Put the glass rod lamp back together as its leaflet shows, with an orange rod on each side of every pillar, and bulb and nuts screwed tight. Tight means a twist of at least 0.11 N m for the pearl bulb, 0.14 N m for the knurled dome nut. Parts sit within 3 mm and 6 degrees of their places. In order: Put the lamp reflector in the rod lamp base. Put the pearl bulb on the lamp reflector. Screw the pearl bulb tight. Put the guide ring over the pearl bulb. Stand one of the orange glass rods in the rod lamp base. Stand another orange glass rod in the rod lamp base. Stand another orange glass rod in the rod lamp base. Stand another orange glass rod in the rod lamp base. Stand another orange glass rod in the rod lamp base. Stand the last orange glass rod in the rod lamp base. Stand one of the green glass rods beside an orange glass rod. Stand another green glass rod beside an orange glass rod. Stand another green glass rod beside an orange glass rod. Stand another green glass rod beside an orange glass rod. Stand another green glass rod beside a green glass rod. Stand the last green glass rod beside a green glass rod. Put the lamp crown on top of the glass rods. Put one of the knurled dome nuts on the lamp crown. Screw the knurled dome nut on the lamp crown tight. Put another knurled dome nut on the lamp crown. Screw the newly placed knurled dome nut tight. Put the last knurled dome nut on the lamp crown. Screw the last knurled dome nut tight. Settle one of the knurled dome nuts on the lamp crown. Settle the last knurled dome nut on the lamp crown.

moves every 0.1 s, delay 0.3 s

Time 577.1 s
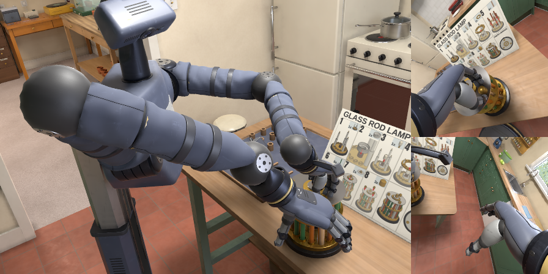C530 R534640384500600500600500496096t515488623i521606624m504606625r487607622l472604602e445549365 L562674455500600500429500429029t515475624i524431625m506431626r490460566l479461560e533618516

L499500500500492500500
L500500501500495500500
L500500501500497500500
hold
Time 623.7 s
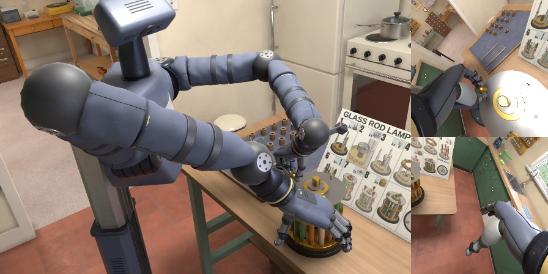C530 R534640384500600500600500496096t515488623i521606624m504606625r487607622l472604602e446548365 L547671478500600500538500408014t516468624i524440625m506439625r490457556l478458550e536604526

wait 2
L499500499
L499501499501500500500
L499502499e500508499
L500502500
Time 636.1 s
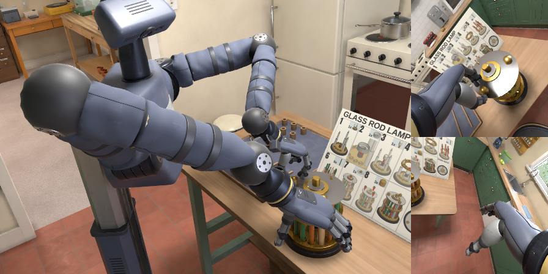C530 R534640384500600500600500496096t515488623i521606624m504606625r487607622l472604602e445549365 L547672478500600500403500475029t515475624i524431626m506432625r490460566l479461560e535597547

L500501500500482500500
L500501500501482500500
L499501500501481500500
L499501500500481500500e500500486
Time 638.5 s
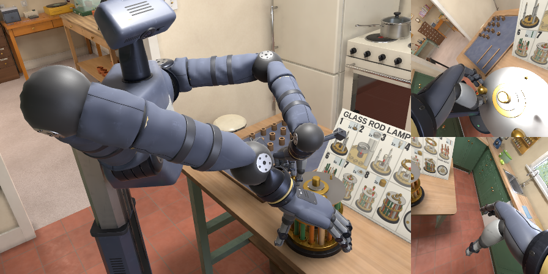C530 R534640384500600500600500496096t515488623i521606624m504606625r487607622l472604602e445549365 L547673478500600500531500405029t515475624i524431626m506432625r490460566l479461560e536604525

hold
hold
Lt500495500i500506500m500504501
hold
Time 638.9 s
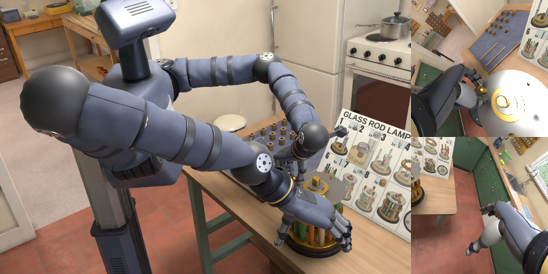C530 R534640384500600500600500496096t515488623i521606624m504606625r487607622l472604602e445549365 L546673478500600500538500408029t515475624i524431626m506432625r490460566l479461560e536605526

Li500506500m500504500
Lt500496500i500506500m500506500
Lt500501500i500506500m500506500
Li500506500
Lt500498499i500502499m500501499
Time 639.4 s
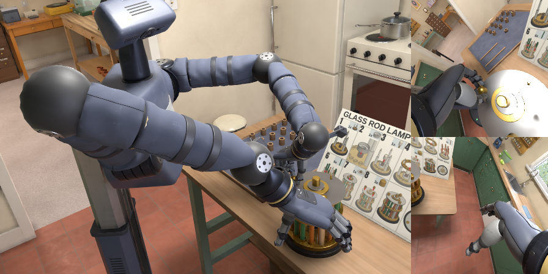C530 R534640384500600500600500496096t515488623i521606624m504606625r487607622l472604602e445549365 L546673478500600500538500407019t515471624i524438626m506436625r490460566l479461560e536605526

Lt501489498i499504498m500503498r500500499l500500499
Lt502481495i499506497m500506497r500500497l501500497
Lt501484496
Li499507498r500500497
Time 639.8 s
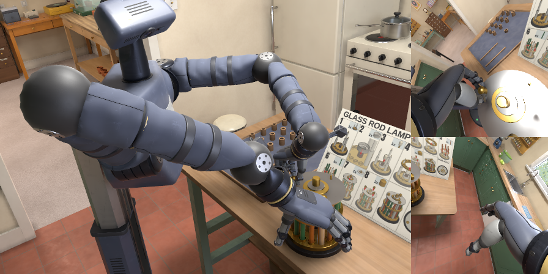C530 R534640384500600500600500496096t515488623i521606624m504606625r487607622l472604602e445549365 L546673478500600500538500407016t515472624i524441625m506440625r490460566l479461559e536604526

Lm500507497r500500497l501500497
Lt501485496i498508498
Lr500500497
Lt502484495m499507497r500500497l500500498
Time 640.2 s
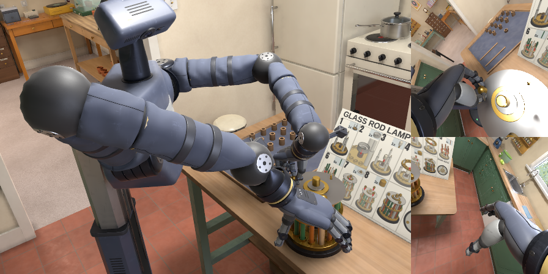C530 R534640384500600500600500496096t515488623i521606624m504606625r487607622l472604602e445549365 L546674478500600500538500407014t515469624i524441625m506440625r490460562l479461557e536605526

L500500501500501500500t502483495
L500500501499503500500i498508497m499508497r500499498l500499498
L500500501500506500500r500499498
L500500501500509500500t502482494l500499499
L500501500500510500500i499508497r499499499l500499499
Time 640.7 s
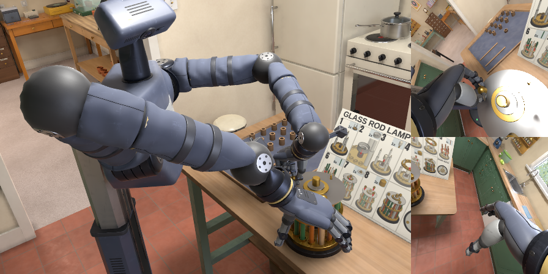C530 R534640384500600500600500496096t515488623i521606624m504606625r487607622l472604602e445549365 L547674478500600500537500407014t515469624i524441626m506440625r490460559l479461553e536604526

L500501500500510500500
L500500500500510500500
L500500501500509500500t500481494i498509497r500498499l500499499
L501500501500509500500
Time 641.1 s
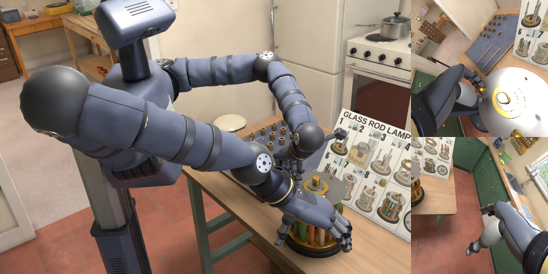C530 R534640384500600500600500496096t515488623i521606624m504606625r487607622l472604602e445549365 L547674478500600500524500403013t516469624i523441625m506441625r490459557l479460552e536603525

L500500501500510500500t500480493i498510496m500508496
L500500501500513500500
L500500501500515500500
L500500501500516500500
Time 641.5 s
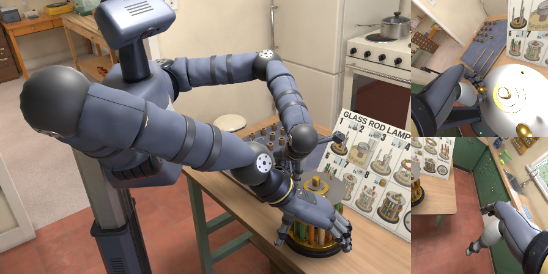C530 R534640384500600500600500496096t515488623i521606624m504606625r487607622l472604602e445549365 L547674478500600500510500401013t516469624i523441625m506441625r490457556l478458551e536602526

L500500501500517500500e499488501
L500499500500517500500e499483500
Re502497499 L500499500500517500500
L500500501500517500500e499488503
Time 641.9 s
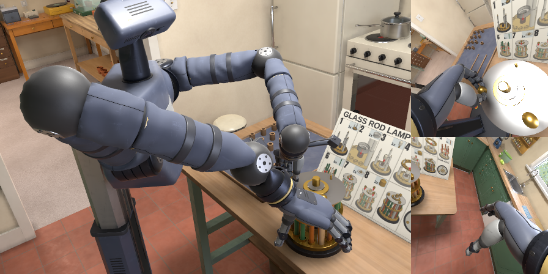C530 R534640384500600500600500496096t515488623i521606624m504606625r487607622l472604602e445549365 L547674478500600500487500401013t516469624i523442625m506441625r490457556l478458551e536599526

L500499501500517500500
L500499501500517499500
L500499501500517499500
L500500501500517500500
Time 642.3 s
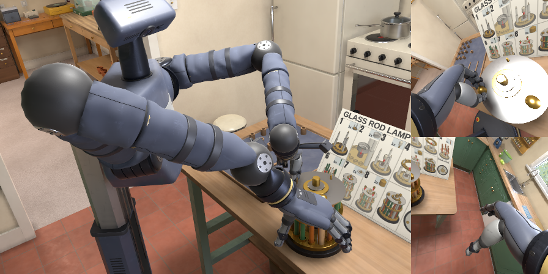C530 R534640384500600500600500496096t515488623i521606624m504606625r487607622l472604602e446548365 L547674478500600500462500408013t515469624i523442625m506441625r490457556l478458551e535594527

L500500502500517500500e501498511
L500500502500518500500
L500500501500517500500
L500500501500517500500
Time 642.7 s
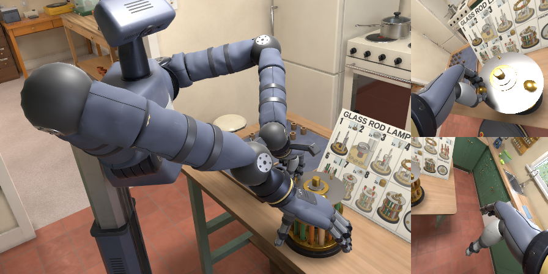C530 R534640384500600500600500496096t515488623i521606624m504606625r487607622l472604602e446548365 L547674478500600500439500421013t515469624i523442625m506441625r490457556l478458551e535592530

L500500501500517500500
L500500501500517500500
L500500501500517500500t499480493i499509497m500507497
L500500501499517500500
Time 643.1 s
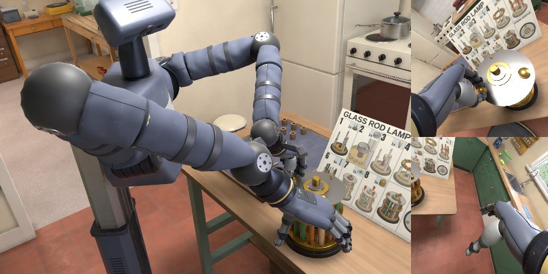C530 R534640384500600500600500496096t515488623i521606624m504606625r487607622l472604602e446548365 L547674478500600500423500437013t516469624i523442625m506441625r490457556l478458551e535590533

L500499501499517500500
L501500501500517500500
L501500501500517500500e499502518
L501500501500517500500
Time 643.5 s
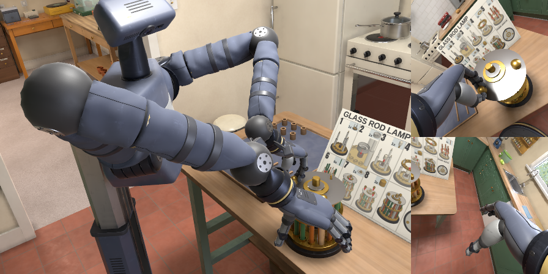C530 R534640384500600500600500496096t515488623i521606624m504606625r487607622l472604602e446548365 L547674478500600500409500459013t515469624i524442625m506440625r490457556l478458551e535588537

L501500501500517500500e499503519
L501500501500517500500
L501500501500517500500
L501500501500517500500
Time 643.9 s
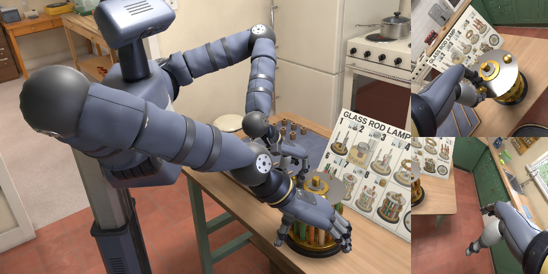C530 R534640384500600500600500496096t515488623i521606624m504606625r487607622l472604602e445549365 L547674478500600500401500484013t515469624i525442625m506440625r490457556l478458551e534587544

L500499501499517500500
L500499501499517500500
L501500501500517500500
L501500501500517501500
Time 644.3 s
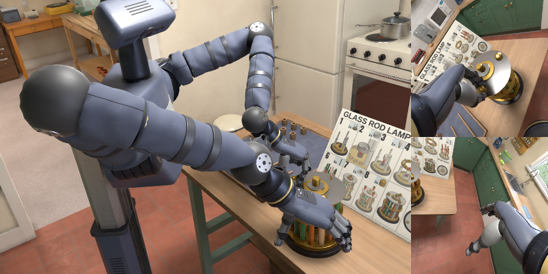C530 R534640384500600500600500496096t515488623i521606624m504606625r487607622l472604602e445549365 L547674478500600501401500513013t515469624i525442625m506440625r490457556l478458551e533587552

L501499501500517501500
L501499500499517500500e496494512
L500500500499517500500t502481494m500509497
L500500500500517500500
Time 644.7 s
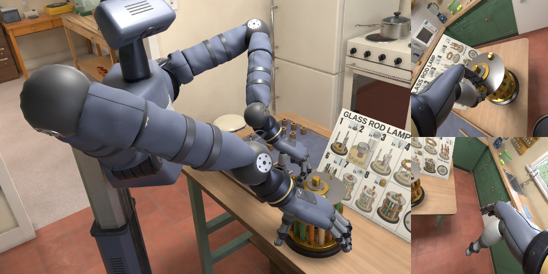C530 R534640384500600500600500496096t515488623i521606624m504606625r487607622l472604602e445549365 L547674478500600500408500538013t514469624i525442625m506440625r490457556l478458551e531586559

L500499500500517500500
L500500500500517500500
L500500501500517500500e496501512
L500500501500517501500e497505513
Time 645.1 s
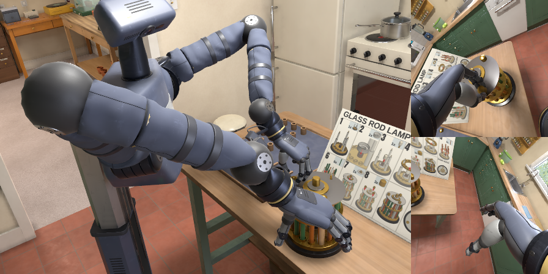C530 R534640384500600500600500496096t515488623i521606624m504606625r487607622l472604602e446548365 L547674478500600500419500558013t515469624i525442625m507440625r490457556l478458551e529584562

L500500501500517501500e497503509
L500500500500517500500e498499505
L500500500500516500500e498497503
L500499500499514500500e499497501
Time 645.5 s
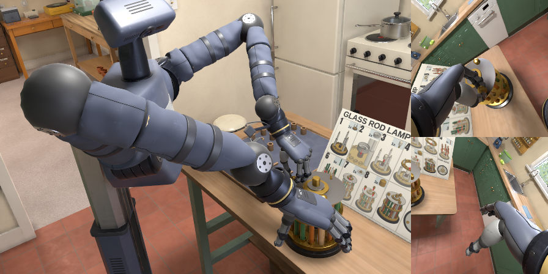C530 R534640384500600500600500496096t515488623i521606624m504606625r487607622l472604602e445549365 L547674478500600501439500579013t515468624i525441625m507440625r490457556l478458551e527584567

L500499500499512500500e499498501
L500500500500509500500e500498499
L499500500500507500500
L499500499500505500500
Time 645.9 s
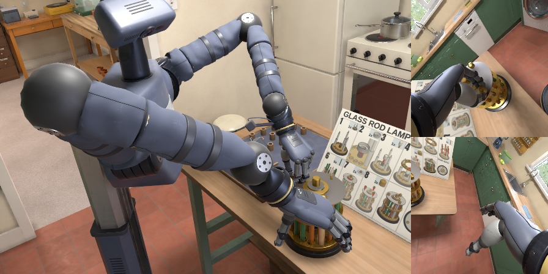C530 R534640384500600500600500496096t515488623i521606624m504606625r487607622l472604602e446548365 L547674478500600500458500591013t515469624i525441625m507440625r490457556l478458551e527583567

hold
L500499500
hold
hold
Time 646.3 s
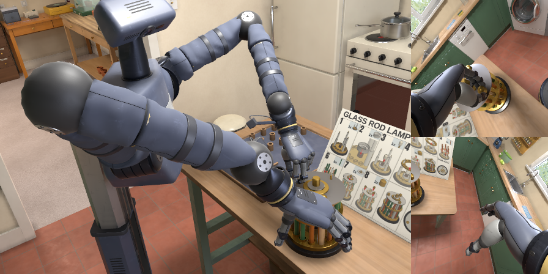C530 R534640384500600500600500496096t515488623i521606624m504606625r487607622l472604602e446548365 L547674478500600500467501594013t515469624i525442625m507440625r490457556l478458551e527581566

Lt501490497i499505498m499504498
Lt500499500i500499500m500501500
Lt500502500i500498500m500498500
Lt500503500i500497500m501497500
Lt500503500i500497500m500496500
Lt500506500i500492500m500492500r500501502l500501501
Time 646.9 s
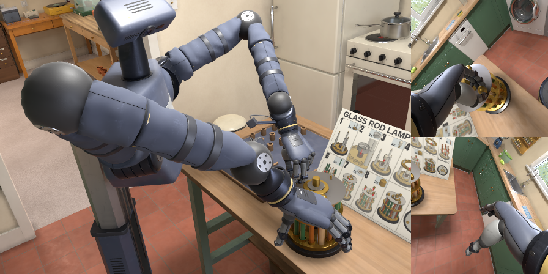C530 R534640384500600500600500496096t515488623i521606624m504606625r487607622l472604602e446548365 L547674478500600500467501594015t515470625i525440625m506439626r490457556l478458551e527581566

Lt500504500i499493500m500494500r500503503l500502505
Lt500502500m500496500r500502506l500501504
Lr500501504l501502504
Lr500500503l501501505
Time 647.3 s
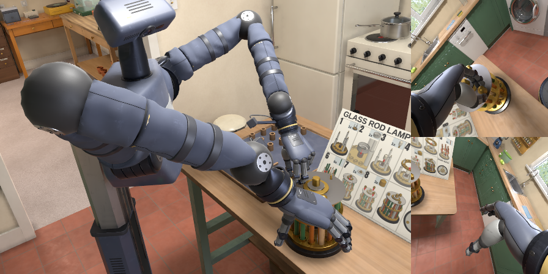C530 R534640384500600500600500496096t515488623i521606624m504606625r487607622l472604602e446548365 L547674478500600500467500594026t515475625i525435625m507433626r490458557l478459551e527581566

Lr500500502
Lr500500502
Lr500500502
Lr500500502
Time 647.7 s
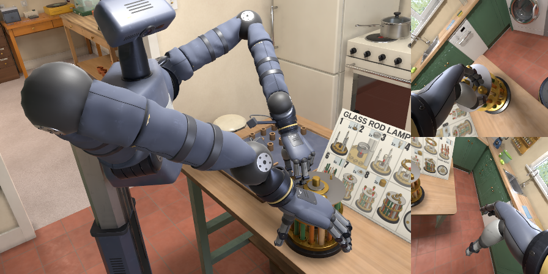C530 R534640384500600500600500496096t515488623i521606624m504606625r487607622l472604602e446548365 L547674478500600500467500594029t515476625i524431625m507431626r490460562l479461557e527581566

Lr500500502
L500500500500499500500r500500502
L500500500500496500500
L500498501500493500500
L500497501500491500500
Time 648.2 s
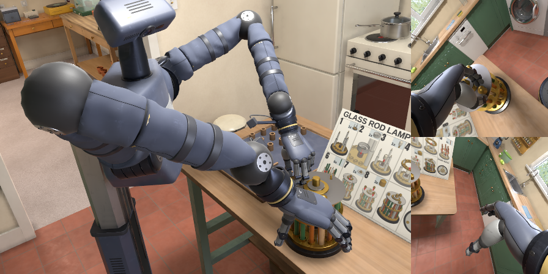C530 R534640384500600500600500496096t515488623i521606624m504606625r487607622l472604602e446548365 L547674478500600500466500594029t515476625i524431625m507431626r490460565l479461559e527581566

L500496500500489500500
L500496500500487500500
L500496500500487500500
L500497500500488500500
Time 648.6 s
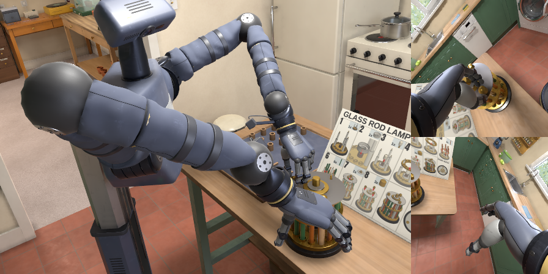C530 R534640384500600500600500496096t515488623i521606624m504606625r487607622l472604602e446548365 L547673478500600500454500589029t515476625i524431625m507431626r490460566l479461559e527585569

L500497500500488500500
L499498500500488500500
L500499501500488500500
L500499500500487500500
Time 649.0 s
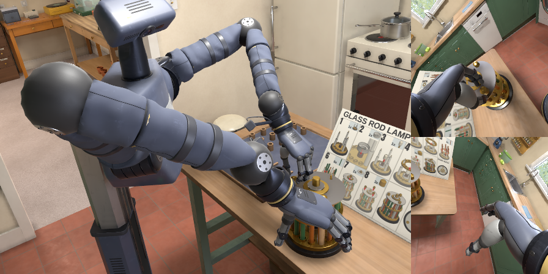C530 R534640384500600500600500496096t515488623i521606624m504606625r487607622l472604602e446548365 L547671478500600500438500579029t515476625i524431625m507431626r490460566l479461559e527589571

L499500500500486500500
L500500500500485500500e504502491
L500500501501485500500
L500500501501486500500
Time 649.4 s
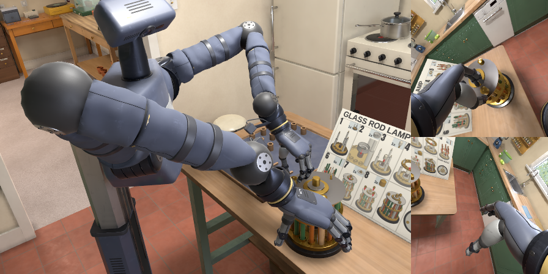C530 R534640384500600500600500496096t515488623i521606624m504606625r487607622l472604602e446548365 L547671478500600499424501565029t515476625i524431625m507431626r490460566l479461559e528591570

L500501500500488500500
L500500500500488500500
L500500501500488500500
L500501501500488500500
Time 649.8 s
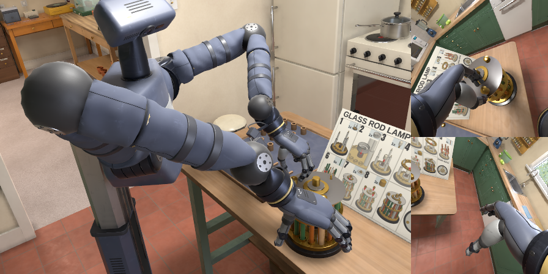C530 R534640384500600500600500496096t515488623i521606624m504606625r487607622l472604602e446548365 L547671478500600500412500547029t515476625i524431625m507431626r490460566l479461559e530592566

L500501500500488500500
L500501500501487500500
L500501500501485500500
L500501500500483500500
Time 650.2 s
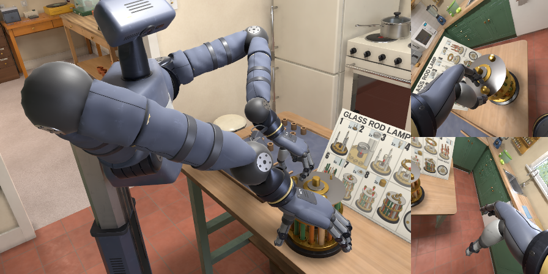C530 R534640384500600500600500496096t515488623i521606624m504606625r487607622l472604602e446548365 L547671479500600499405500530029t515476625i524431625m507431626r490460566l479461559e532594562

L500502499500482500500
L500502499500482500500
L500502500500482500500
L499501500500482500500
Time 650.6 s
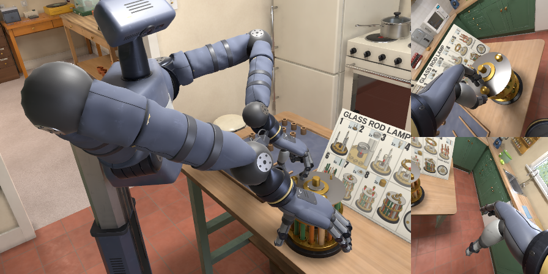C530 R534640384500600500600500496096t515488623i521606624m504606625r487607622l472604602e446548365 L547672479500600500400500505029t515476625i524431625m507431626r490460566l479461559e534596555

L499501500501482500500
L499501500501483500500
L500502500500482500500
L500502500500482500500
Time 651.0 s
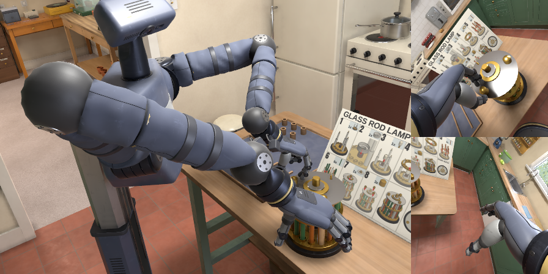C530 R534640384500600500600500496096t515488623i521606624m504606625r487607622l472604602e446548365 L547672478500600499402500481029t515476625i524431625m507431626r490460566l479461559e535597550

L500501500500482500500
L500501500500482500500
L500501500500482500500
L500501500501483500500e500500486
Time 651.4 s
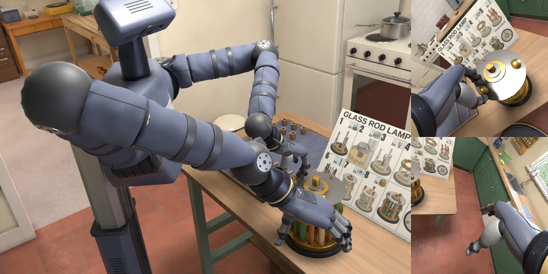C530 R534640384500600500600500496096t515488623i521606624m504606625r487607622l472604602e446548365 L547673478500600500410500456029t515476625i524431625m507431626r490460566l479461559e536600544

L500501501501483500500e499493485
Re500501499 L500500500500482500500e499490485
L500499500500482500500e499489485
L500500500500482500500e499492487
